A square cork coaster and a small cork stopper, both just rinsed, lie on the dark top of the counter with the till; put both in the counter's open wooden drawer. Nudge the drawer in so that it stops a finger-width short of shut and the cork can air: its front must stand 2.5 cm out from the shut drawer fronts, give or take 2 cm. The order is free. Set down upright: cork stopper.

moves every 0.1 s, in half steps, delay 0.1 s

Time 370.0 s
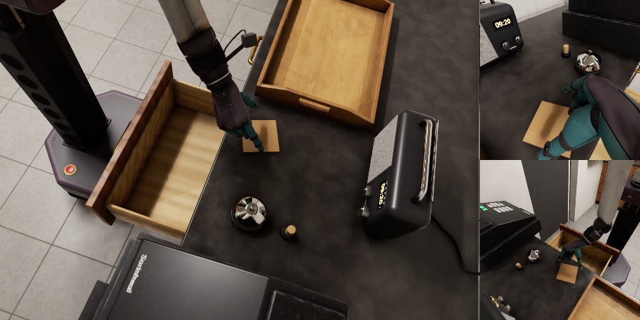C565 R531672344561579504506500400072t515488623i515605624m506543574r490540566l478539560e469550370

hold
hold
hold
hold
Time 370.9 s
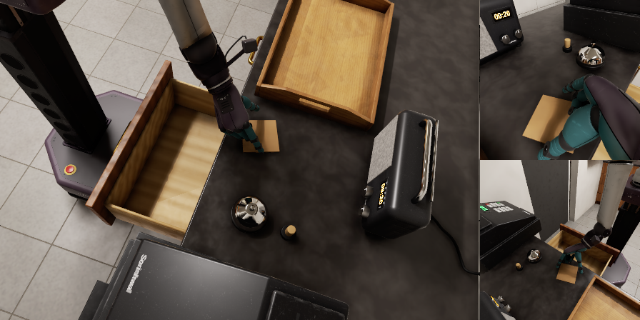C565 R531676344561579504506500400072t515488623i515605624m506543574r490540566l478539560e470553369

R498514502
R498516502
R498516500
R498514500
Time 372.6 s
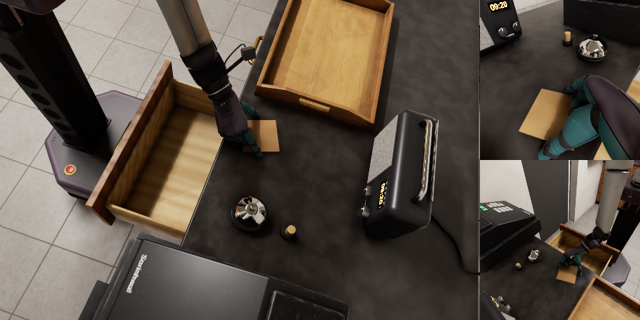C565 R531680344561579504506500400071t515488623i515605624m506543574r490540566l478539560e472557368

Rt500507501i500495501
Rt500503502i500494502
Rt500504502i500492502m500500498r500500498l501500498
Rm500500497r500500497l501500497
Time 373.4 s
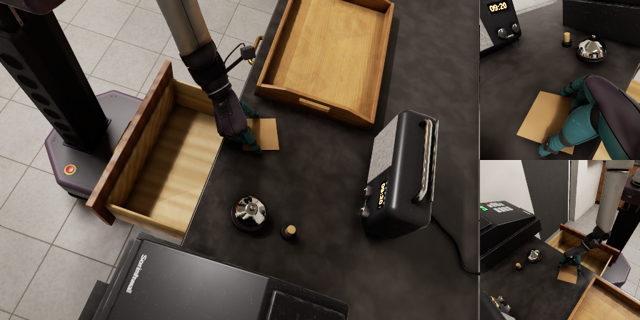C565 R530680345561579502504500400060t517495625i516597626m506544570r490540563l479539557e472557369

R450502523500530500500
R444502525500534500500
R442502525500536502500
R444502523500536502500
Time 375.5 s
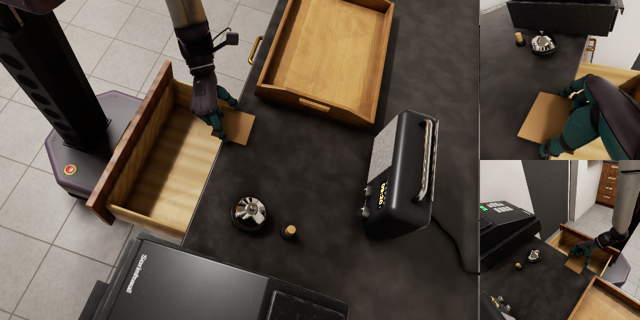C565 R514680351558579481469500405060t515495625i515596626m506543569r490541561l478540555e475556375

Rt500501500i500499500
Rt500499500i500502500
Rt500497500i500504500
Rt500495499i500505499
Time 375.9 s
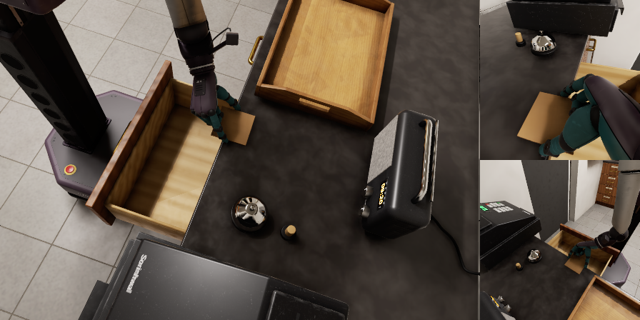C565 R514680351558579481469500405061t516494625i515598626m506543569r490541561l478540555e476556375

Rt499493498i500506498m500500503r500500502l500500502
Rt500495498i500506498m500500504r500499503
Rm500500504
Rm500500503r500500502l500500502
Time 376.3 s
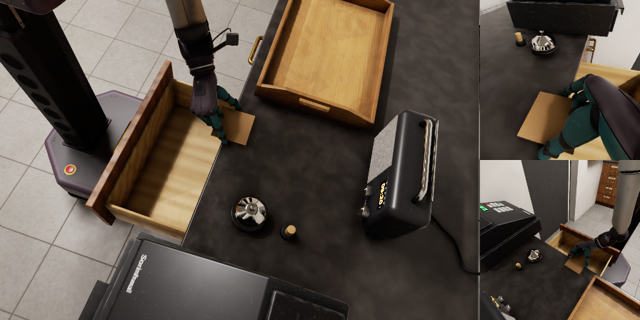C565 R514680350558579481469500405070t516488623i515602625m506543572r490540564l478540557e476556375

Ri500503499r500500502
hold
Rl501500501
Rr500500501
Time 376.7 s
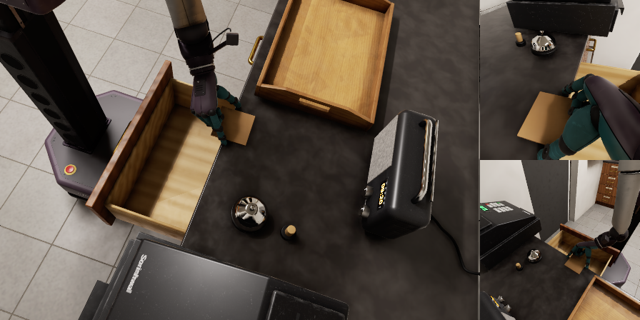C565 R514680350558579481469500405072t516487622i515605624m506543574r490540565l478540558e476556375

hold
Rl500499501
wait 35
R496498501
R487500503
R476502507
R469504510
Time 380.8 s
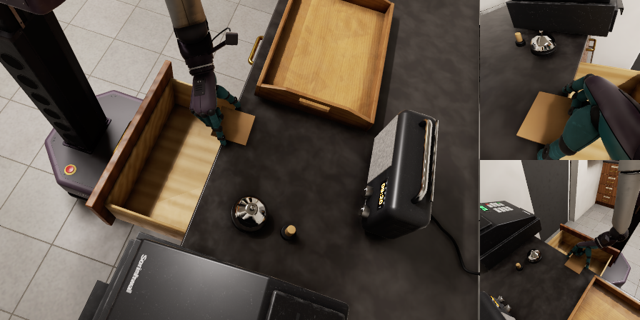C565 R513680351558579481469500405072t516488622i515605624m506543574r490540566l478539559e476556375

R465504511
R474506509
R483506505
hold
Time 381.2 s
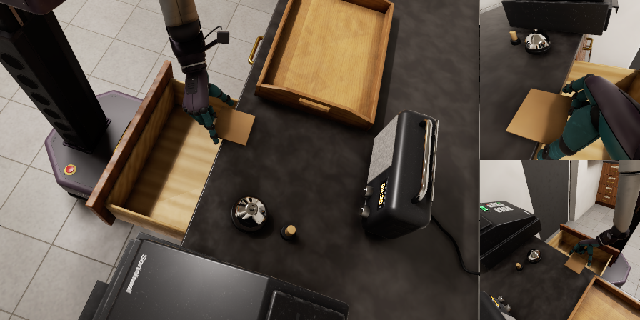C565 R509681352558579481469500405072t516488622i515605624m506543574r490540566l478539559e476557375

hold
R498500500
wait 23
Rt499507502i499497501
Rt499512502i499495501
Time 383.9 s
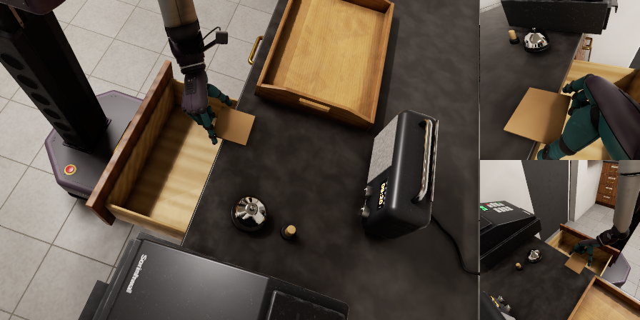C565 R509681352558579481469500405071t516488623i515605624m506543574r490540566l478539559e476557375

Ri500495501
Ri500494501
Rt500501500i500496501
Rt500508501i500489502m500500499r500500498l501500499
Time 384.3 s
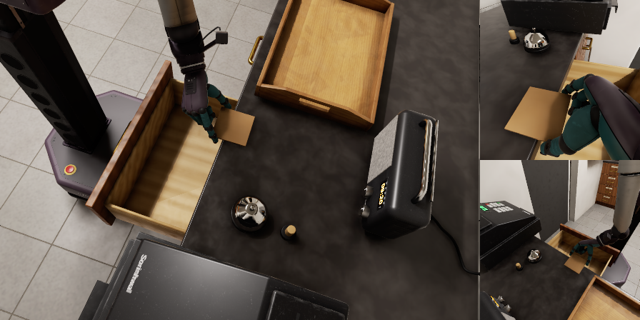C565 R509681352558579481469500405060t515496624i515599625m506543574r490540566l478539559e476557375

Rt501516502i501483503m500500497r500500497l501500497
Rt501520502i501482503
Rt501521501i501482502m500500497r500500497
Rm500500497r500500497l501501498
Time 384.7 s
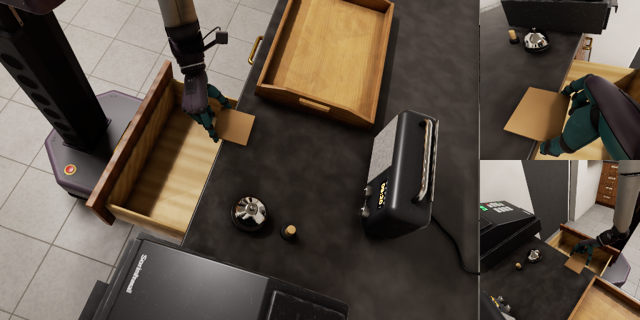C565 R509681352558579481469500405058t515498625i515598626m506543571r490540563l479539557e476557375

Rt500519501i500481502m500500497l501501498
Rm501500497r500500497l501501498
Rm501500497r500500497l500500498
R487492503502502500500
R474484509502506502500t501519501m500500497r500501497l500500498
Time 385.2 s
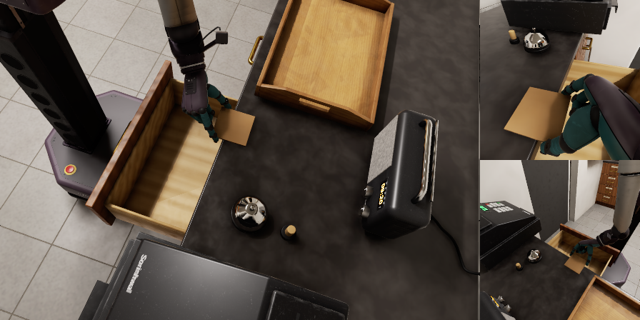C565 R509681352558579481469500405057t515498625i515598626m507543567r490540559l479540554e476557375

R456472516502512502500
R439464520502518502500
R417458518502524502500m500501498r499501499l500501499
R398458508504528503500
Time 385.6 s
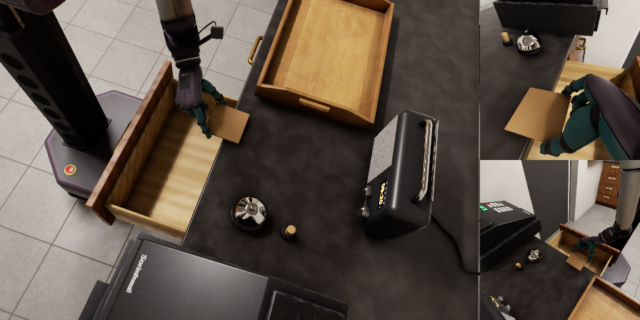C565 R503677354556580478463500407057t515498625i515598626m507543564r490541557l479540552e474552376

R394482478503530505500
R403514447503532505500m500501500r500502499l500501499
R427556430503534505500
R447590428503536505500
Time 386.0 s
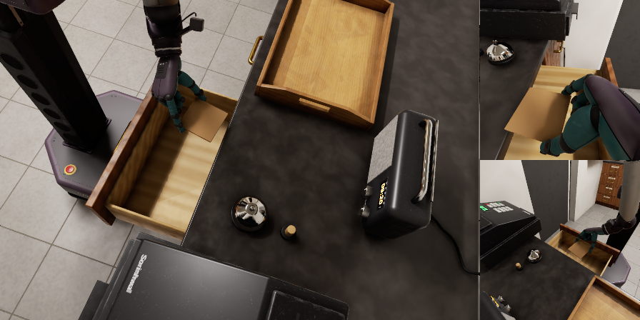C565 R487675351551581471449500414058t515498625i515598626m507545563r490542556l478542551e471551372

R467616442504536503500
R480632459504536503500
R488642477503534505500e529640469
R494644489503534505500e523646476
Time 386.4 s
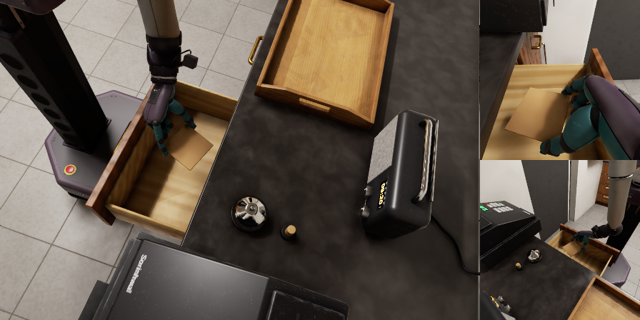C565 R482693341543583463434501425058t515498625i515598626m507545563r490543556l478542551e475569366

R496642497503534505500
R498634500504532503500
R500620502504528503500
R500602502504524503500
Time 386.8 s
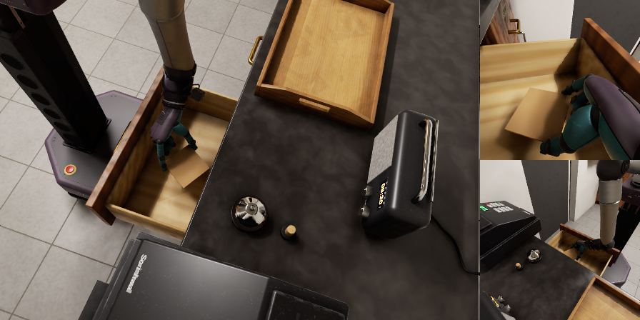C565 R482714340534584458422500438058t515498625i515598626m507545563r490543556l478542551e477590364

R500580502502520502500
R498560502502514502500
R498538502
R498522502502504500500
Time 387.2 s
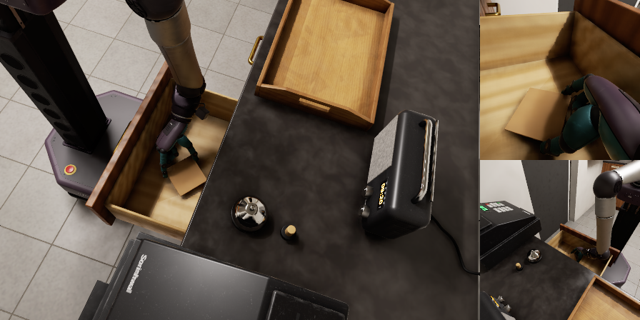C565 R482727340528585455416500446058t515498625i515598626m507545563r490543556l478542551e477601364

hold
hold
R498500500
Rt499519501
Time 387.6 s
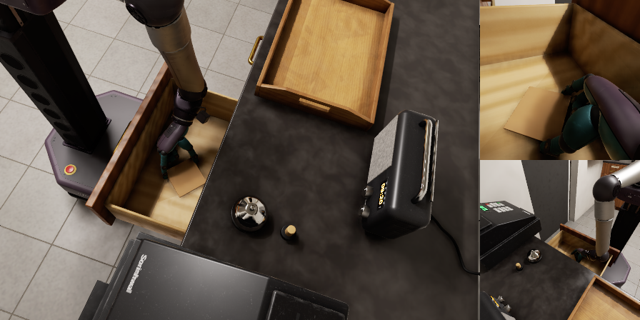C565 R482729341528585456415500447058t516498625i515598626m507545563r490543556l478542551e477602364

Rt499516501i501484502
Rt499507501i500494501
Rt500499500i500501500
Rt500497500i500503500
Rt500496500i500504499
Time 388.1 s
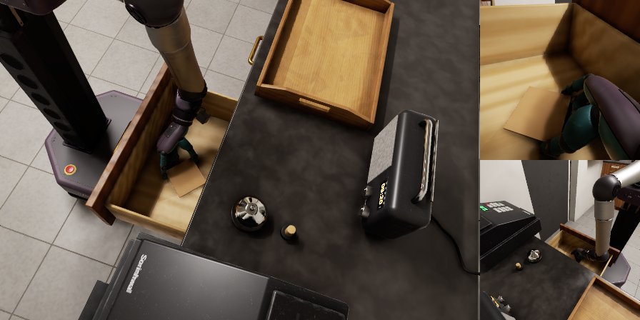C565 R482729340528585456415500447062t516496624i515600625m507545563r490543556l478542551e477602364

Rt500491498i500506498m500499504r500499504l500499503
Rm500500506
Rt500495499i501503499m500500506r500498507l501498506
Rm500500506l500499503
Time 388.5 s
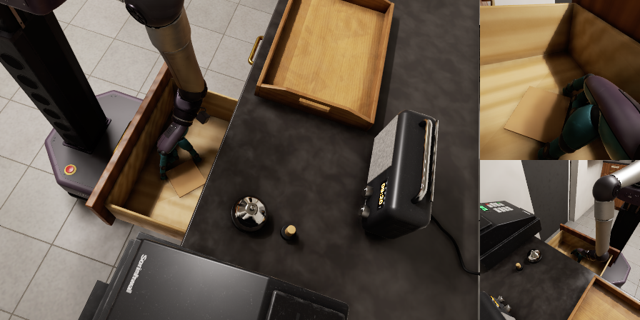C565 R482729340528585456415500447073t515488623i515606623m507545569r490541561l478540555e477602364

Rm500499505r500501503l500500503
Rm500499504r500500502l500500502
Rr500500502
hold
Rl500500501
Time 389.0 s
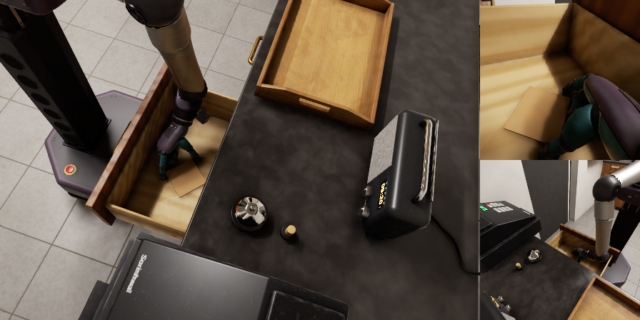C565 R482729340528585456415500447072t516488623i516606623m507544574r490540565l478540559e477602364

Rr500499501
hold
hold
Rm500500501l501499501
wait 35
R502482498498496500500
R507460497500490500500
R516428493500482500500
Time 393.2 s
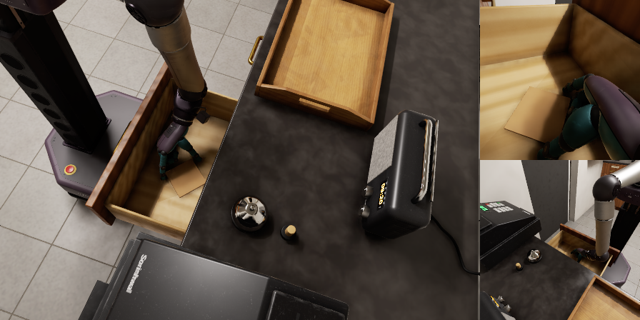C565 R482727340528585456416500446072t516488623i516606623m507544574r490540566l479539560e477600364

R520402490500476500500
R525380489500470500500
R529362488500464500500
R531352486500460500500
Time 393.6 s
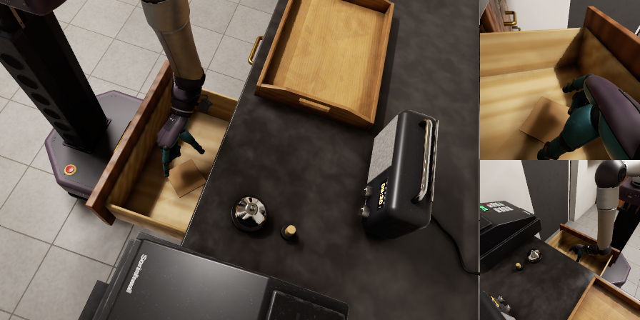C565 R487708339535585462426500432072t516488623i516606623m507544574r490540566l479539560e477583364

R531346486500460500500
R532344484500458500500
R532342484500458500500
R537344477500458500500
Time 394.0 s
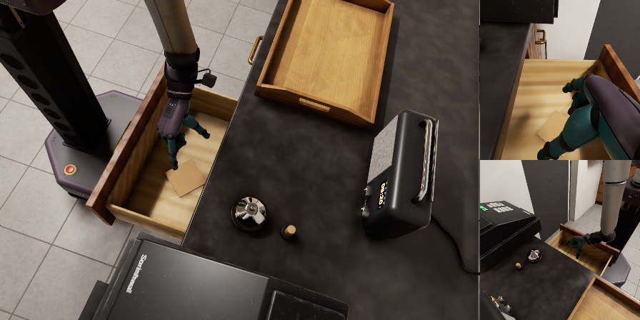C565 R492687337542585469441500419072t516488623i516606623m507544574r490540566l479539560e471559366

R543350468500460500500
R555364450498460500500
R567380430498458500500e427408510
R578406408500458500500e438440493
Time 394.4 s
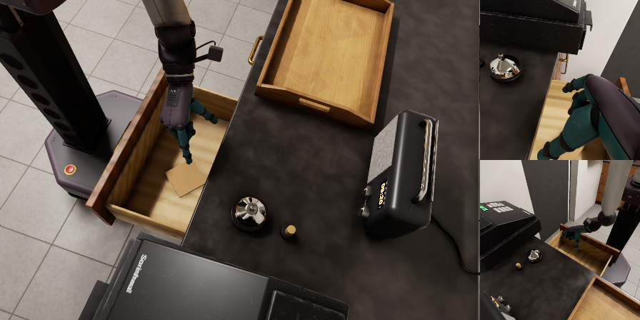C565 R500666331548585479459500409072t516488623i516606623m507544574r490540566l479539560e460540370

R586430391500458500500e453470480
R590452378500458500500e472500468
R593468372498458500500e486522460
R594478370498458500500e497540454
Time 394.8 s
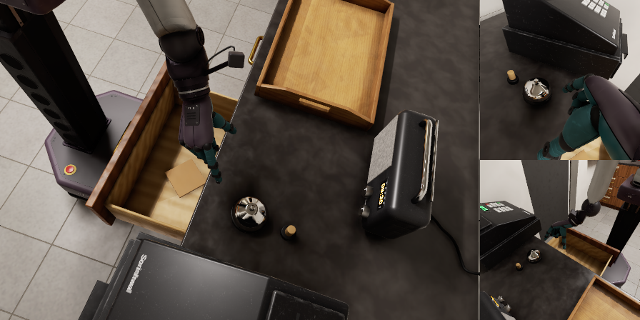C565 R514657314551586490480500402072t516488623i516606623m507544574r490540566l479539560e454537366

R594486368500458500500e506554452
R594492370500458500500
R593500374500460500500
R587512391498464500500
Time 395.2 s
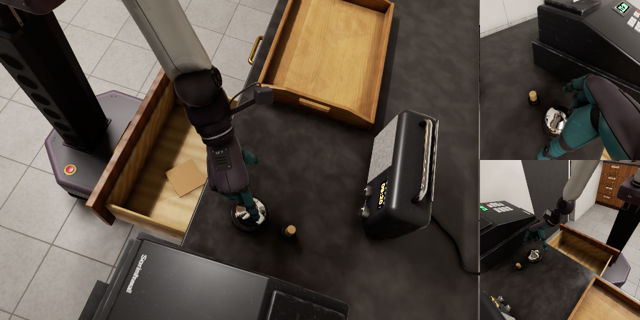C565 R531656293551586503505500400072t516488623i516606623m507544574r490540566l479539560e457546360

R582526410498468500500
R565538442498472500500
R546546466500478498500
R527538487500486498500
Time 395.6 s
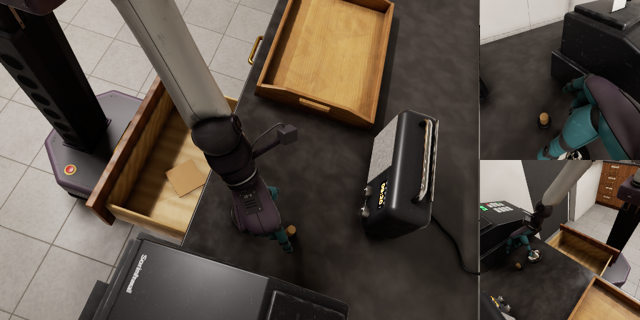C565 R541661283550586510520500402072t516488623i516606623m507544574r490540566l479539560e461559355

hold
hold
hold
hold
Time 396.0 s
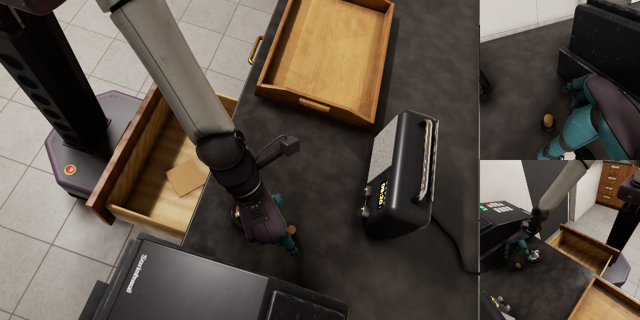C565 R542663283550586511522500402072t516488623i516606623m507544574r490540566l479539560e461563352

hold
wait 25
R500500502t500503501i500498501
R504514501t499516501i499481502
R508528502i499482502
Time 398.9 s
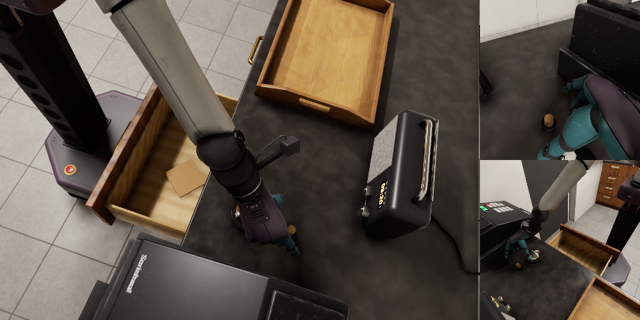C565 R542664283550586511521500402070t515489623i516605624m507544574r490540566l479539560e461564352

R511544504t500513500
R511548504t500510500i500491500
R511546504t500514500i500489500
R509540504t500508500
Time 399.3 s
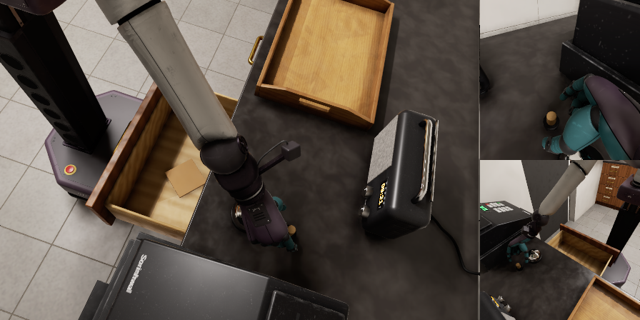C565 R544671283550586511521500402039t515509625i515583626m507544574r490540566l479539560e463570351

R505526503t500504500i500496500
Rt500502500i500498500
hold
Rt500499500i500498500
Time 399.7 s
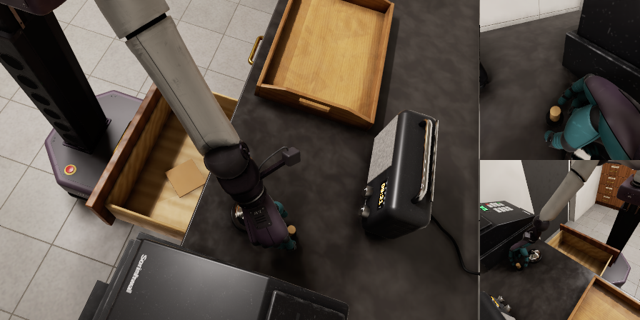C565 R545674283550586511521500402031t515514625i515578626m507544574r490540566l479539560e463573351

Rt501504499i501494499m500500499r500500499l500500499
Rt500502500i500500499m499500500r500501500l501500500
Rt500505500i500494500l500500501
Rt500504500r500500501l500500501
